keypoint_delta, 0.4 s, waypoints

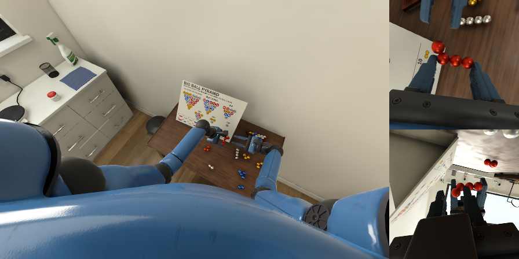R 250 803 357, -82 33 46, -32 39 -86, 30. L 173 822 360, 59 81 -1, -37 26 -89, 56. Base. Head 9 62. Camera 903, 0 88 47, 100 0 0

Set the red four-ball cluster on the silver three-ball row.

R500500500500501500501501500 L504501499507495508498500491 B500500500
